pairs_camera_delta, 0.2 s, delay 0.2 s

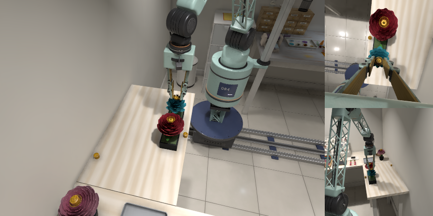R 71 -69 918, 0 71 70, -97 -16 17, 35. Base. Camera 788, 0 -71 -70

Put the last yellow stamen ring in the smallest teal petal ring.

position x=+0 y=+0 z=+0 grip=+14
